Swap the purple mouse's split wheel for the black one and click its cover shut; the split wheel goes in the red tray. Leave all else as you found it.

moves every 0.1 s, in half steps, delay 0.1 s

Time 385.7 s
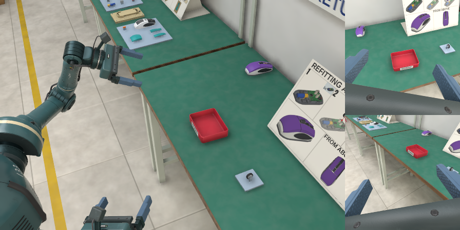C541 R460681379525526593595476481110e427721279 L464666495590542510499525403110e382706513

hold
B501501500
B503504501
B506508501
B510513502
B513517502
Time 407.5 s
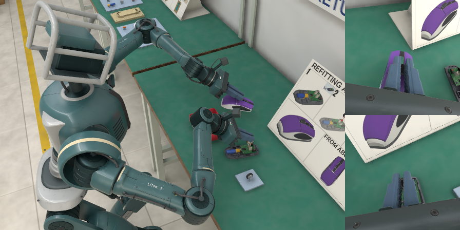C541 R556725469581557510512500401006e502708391 L553717515582555481477501403008e462678583

R442468543500468500500
R430488552500462500500e499492493
R427496553500462500500
R425502557500462500500
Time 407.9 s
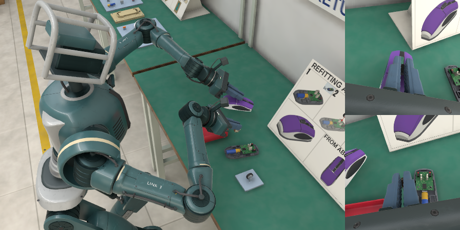C541 R544719478577557528534500406006e503705390 L553717515582555481477501403008e462678583

R419504558500460500500
R417504559500460500500
R418504557502462501500
R429504550502468501500
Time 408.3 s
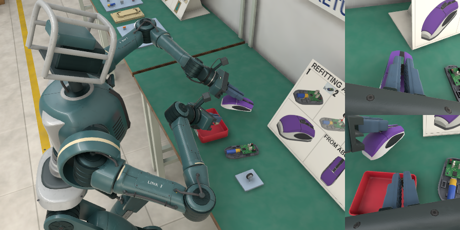C541 R527720490566557548559499420006e503706392 L553717515582555481477501403008e462678583

R445504538500476500500
R470502520500486500500
hold
R500500500
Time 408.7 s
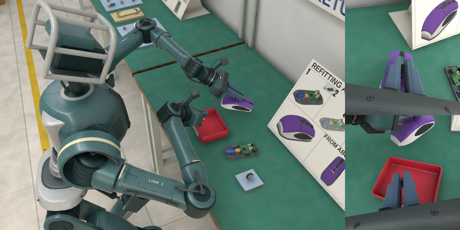C541 R517720497558557558571500429006e504707395 L553717515582555481477501403008e462678583

hold
R502504501
R511522509500502500500e500504504
R519542515
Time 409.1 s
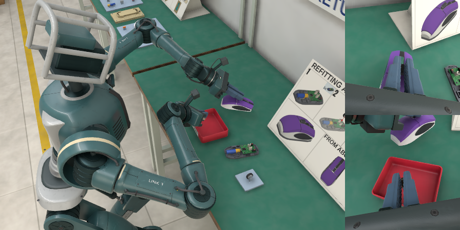C541 R517721497558557558571500429006e503708395 L553717515582555481477501403008e462678583

R516556513
R508562507
R503550502
R500534500
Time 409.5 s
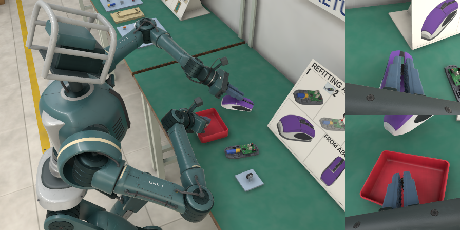C541 R520733500558557557570500429006e502713396 L553717515582555481477501403008e462678583

R498516499
R500506500500500500516
hold
hold
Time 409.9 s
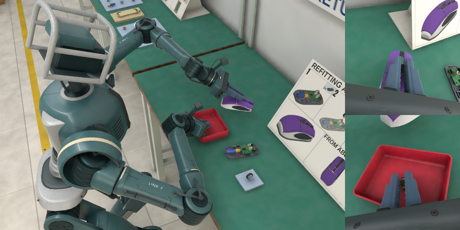C541 R520736500558557558570500429015e501715395 L553717515582555481477501403008e462678583

hold
hold
hold
hold
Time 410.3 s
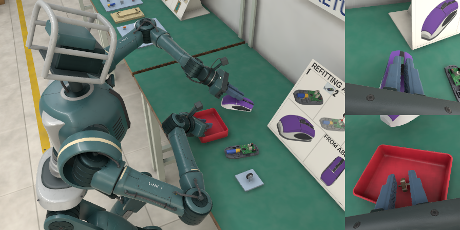C541 R520736500558557558570500429022e501715395 L553717515582555481477501403008e462678583

hold
R500474500
R501448498500500500540
R504430489500502500540e516456500
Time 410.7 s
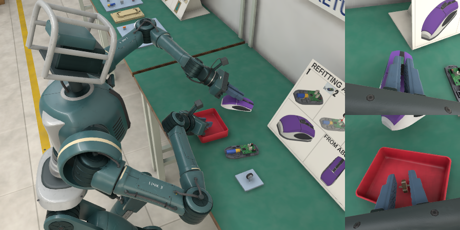C541 R520732500558557558570500429022e501715395 L553717515582555481477501403008e462678583

R513430473500506500540e512452486
R526448441500512500537
R538470411500516500500
R547486396500520500500
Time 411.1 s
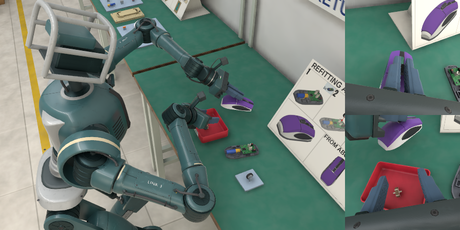C541 R524720491562557554566500425056e503706391 L553717515582555481477500403008e462678583

R548492394499520502500
R547498396497520501500e462484417
R545502395498520499500e455484417
R546508393500520500500e446488420
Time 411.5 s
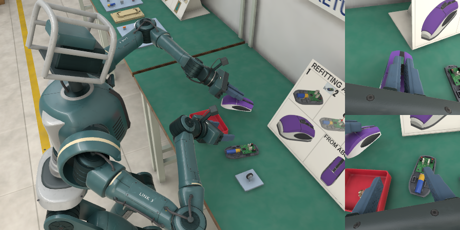C541 R534719468569558544554500416070e496703373 L553717515582555481477500403008e462678583

R545514395500518500500e442488424
R544518396500516500500e440486432
R544518401500516500500e442488440
R535516417500514500500e452490455
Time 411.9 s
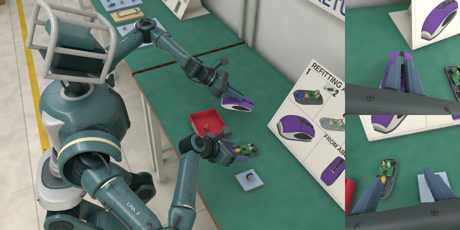C541 R543721446574558535543500410070e484701357 L553717515582555481477500403008e462678583

R524512440500510500500e467492473
R513506468e483494486
R506502490e494496494
hold
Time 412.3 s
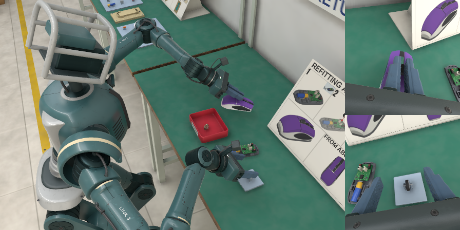C541 R548723435576558531538500407070e476699350 L553717515582555481477501403008e462678583

R500500500
R500504500500502500460
R506518501500502500460
R513532505500504500460
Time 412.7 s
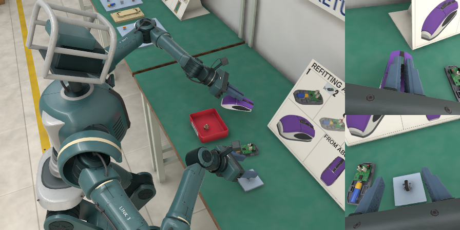C541 R548724435576557530537500407060e476699350 L553717515582555481477501403008e462678583

R511534504500504500467
R506528501
R503522499
R502520501
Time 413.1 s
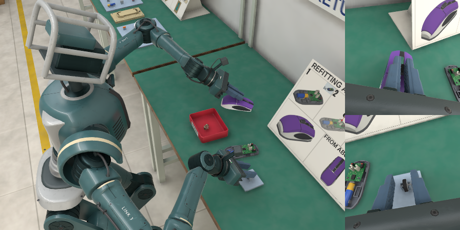C541 R550730435577558529535500406028e477702351 L553717515582555481477501403008e462678583

R502514501
R500506500
hold
R498500499500500500478
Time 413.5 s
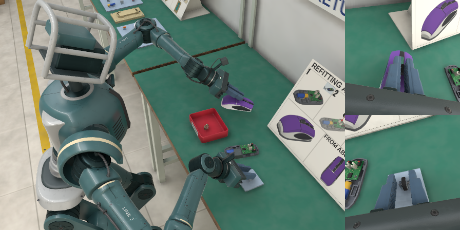C541 R550733435577558529535500406022e477703352 L553717515582555481477501403008e462678583

R500500500
hold
hold
hold
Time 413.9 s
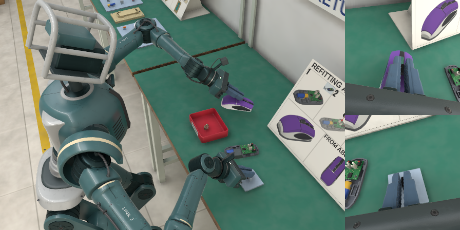C541 R550733435577558529535500406006e477703352 L553717515582555481477501403008e462678583

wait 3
R500488500
R500472500
R499452502
R498440508498504499500
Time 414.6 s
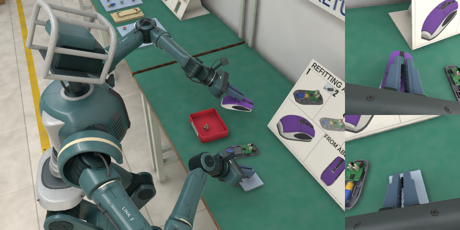C541 R550731435577557529535500406006e477702351 L553717515582555481477501403008e462678583

R494452531498516499500e547496540
R489476556500530500500e574512573
R486500575500532500500
R484516585500528500500
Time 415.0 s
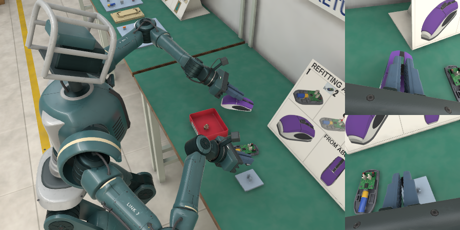C541 R549721440579557523528500404006e486702359 L553717514582555481477501403008e462678583

R483528589500518500500
R481532588500508500500
R485528572e530506569
R490520551e523486549
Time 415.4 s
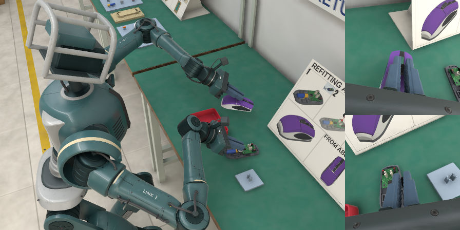C541 R545726460581558509511500401006e499709382 L553717515582555481477501403008e462678583

R494510527e512486523
hold
hold
hold
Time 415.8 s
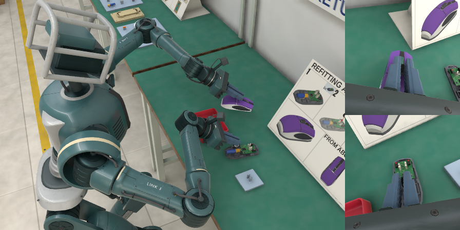C541 R544729467581557509511500401006e502707388 L553717515582555481477501403008e462678583

hold
R519498504
R538496505
R551496508
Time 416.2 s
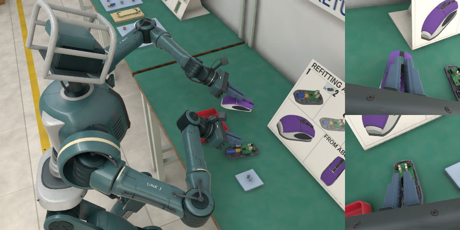C541 R547728467581557509511500401006e502707388 L553717515582555481477501403008e462678583

R552498506501500498500
R539502504
R523508504
R510514503
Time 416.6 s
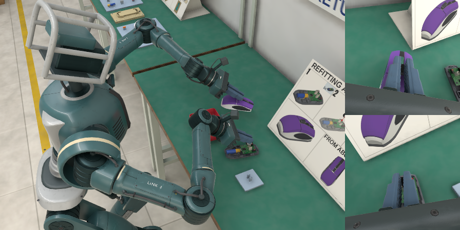C541 R556729468582557509511500401006e503706390 L553717515582555481477501403008e462678583

R502518501
hold
hold
R500500500
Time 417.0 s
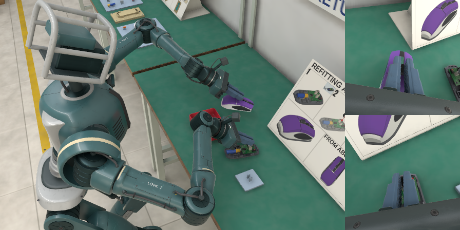C541 R556731469582557509511500401006e502707390 L553717515582555481477501403008e462678583

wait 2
R500502500
R499506497
R499512497
R500514500
hold
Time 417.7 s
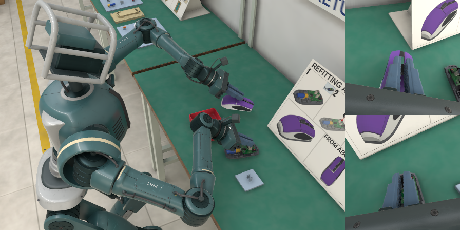C541 R556732468582557509511500401006e502708390 L553717515582555481477501403008e462678583

hold
R500504500499500502516
hold
hold
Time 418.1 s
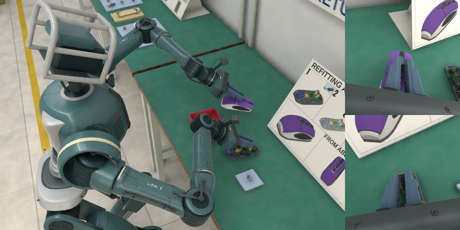C541 R557734468582557508511499401015e502708390 L553717515582555481477501403008e462678583

hold
R499496502
R499480502
R499462497501498498500
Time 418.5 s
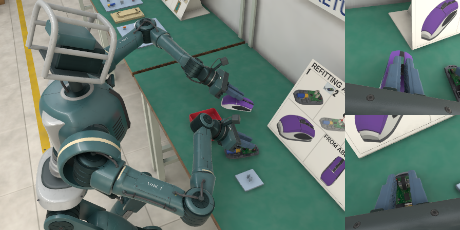C541 R556733468581557508511500401022e502708390 L553717515582555481477501403008e462678583

R501456487501492498500
R504460472501484498500
R506474460501474498500
R507486451502468497500e463476411 L499500497
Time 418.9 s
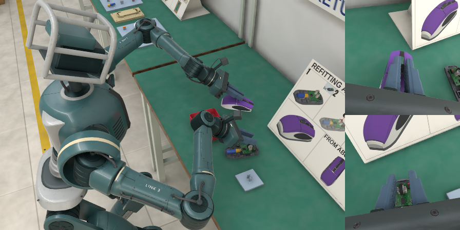C541 R557725465581556516519500402022e501704385 L553717515582555481477500403008e462678583

R506490448502466497500e453478407 L498500478498494499500
R504490447502466497500 L496502454499488497500
R504490447504466497500 L493504434499482497500
R504492447504466497500 L493504427499480497500
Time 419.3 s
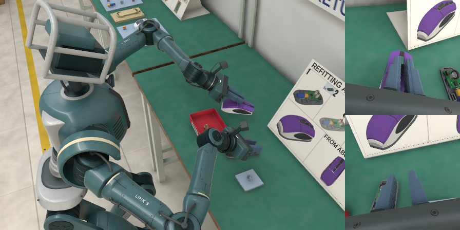C541 R558723454576554536543500410022e492700366 L552717508583554486483500401008e466679580

R501490448502466497500 L493504427499478497500
R501490448502466497500 L493502427500478496500e556506421
R502490446501464498500 L492504424500478496500e552502415
R502490446501466498500 L493504427499480497500
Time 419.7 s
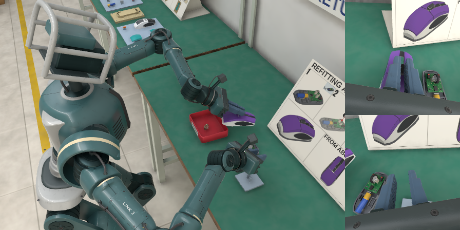C541 R558721444567552552561501421022e481695352 L551718495585552497497500400008e478681566

R503488454502470497500 L492504436499482497500
R501494466502476497500 L493504448499484497500
R501494482502486497500 L496502470
L499500490
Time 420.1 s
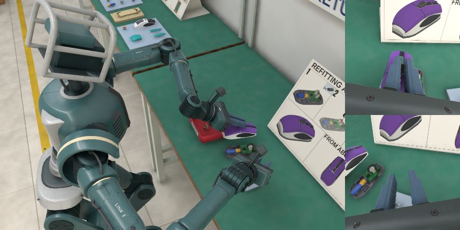C541 R559718433555550567577500436022e474691347 L550719480586550510511499401008e486683548

hold
hold
hold
hold
L503500479501500498500
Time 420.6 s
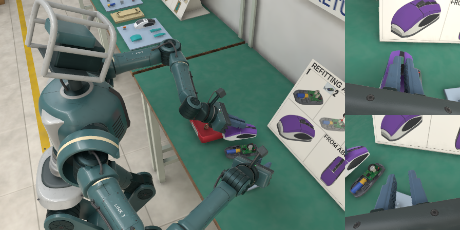C541 R559718433555549568578500437022e473691346 L550719480586550510511499401008e486683547

L505500455502498497500
L503508445502498497500
L503516454500500496500e509500450
L503530474e505492466
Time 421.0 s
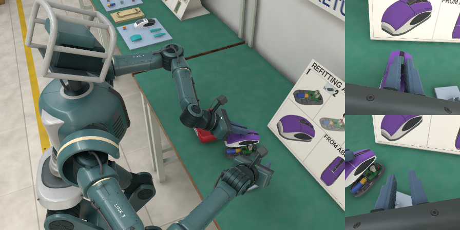C541 R559718433555549568578500437022e473691346 L550720471587548511512500401008e488684539

L500536491501500498500e503498483
L500534500e503508495
L500524500
L500514500
